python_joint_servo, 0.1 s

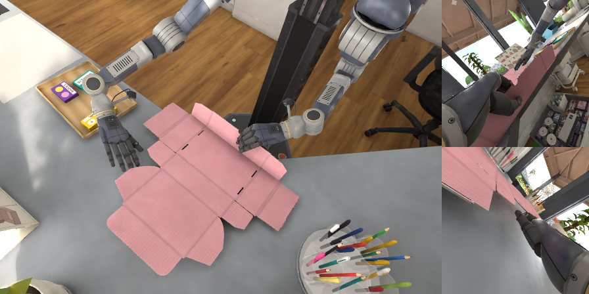R joints 25 51 -37 29 92 -69 -111, 642 -175 743, 31 30 -90, 17 91 37, 29, tips 55 104 74, 27 143 97, 5 153 102, -18 145 98, -40 123 85. L joints 0 -37 5 118 76 -40 -83, 345 96 792, 47 -34 -82, -67 48 -57, 0, tips 21 -46 121, 22 -61 126, 5 -49 123, -13 -66 119, -28 -86 110. Torso joints 530. Base. Camera 807 282 1554, -45 -26 -86, -65 75 11
right.servo_j([0.441, 0.890, -0.647, 0.508, 1.608, -1.203, -1.935])
right.gripper.move(0.029)
right.move_thumb(0.055, 0.104, 0.074)
right.move_index(0.027, 0.143, 0.097)
right.move_middle(0.005, 0.153, 0.102)
right.move_ring(-0.018, 0.145, 0.098)
right.move_little(-0.040, 0.123, 0.085)
left.servo_j([0.002, -0.652, 0.094, 2.064, 1.330, -0.706, -1.444])
left.gripper.move(0.000)
left.move_thumb(0.021, -0.046, 0.121)
left.move_index(0.022, -0.061, 0.126)
left.move_middle(0.005, -0.049, 0.123)
left.move_ring(-0.013, -0.066, 0.119)
left.move_little(-0.028, -0.086, 0.110)
torso.move(0.530)
base.move(0.000, 0.000, 0.000)

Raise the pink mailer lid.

right.servo_j([0.441, 0.890, -0.646, 0.508, 1.609, -1.204, -1.935])
right.gripper.move(0.030)
right.move_thumb(0.055, 0.104, 0.075)
right.move_middle(0.004, 0.154, 0.101)
left.servo_j([0.002, -0.651, 0.095, 2.063, 1.330, -0.709, -1.440])
left.move_thumb(0.017, -0.061, 0.113)
left.move_index(0.021, -0.053, 0.124)
left.move_middle(0.005, -0.040, 0.119)
left.move_ring(-0.012, -0.066, 0.118)
